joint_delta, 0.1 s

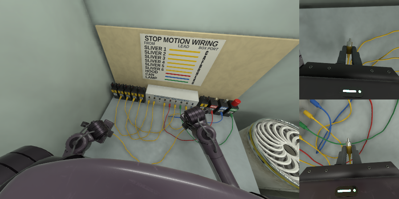R joints -4 18 -23 125 -3 -107 78, 406 -175 107, 22 -20 -96, -75 -66 -3, 13. L joints -41 14 13 139 -36 -83 116, 300 305 74, 27 25 -93, 95 -23 22, 13. Torso joints 824. Base. Head 10 52. Camera 127 14 678, 61 11 -79, 17 -98 0

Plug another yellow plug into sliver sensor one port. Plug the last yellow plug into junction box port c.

R513492493492493503489487 L504500500500500501496487 B500500500
